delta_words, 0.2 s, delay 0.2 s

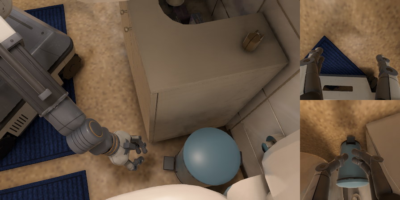R -20 754 136, 50 87 -2, 4 0 100, 7, tips 0 -12 146, 12 12 147, -12 12 147. L -346 806 869, 0 100 0, 85 0 -52, 126, tips 0 75 145, 12 -74 147, -12 -74 147. Camera 976, 1 92 39, 100 -1 0

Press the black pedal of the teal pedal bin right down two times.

R down 40 close 1t500499499i500500499m500500499 L down 41
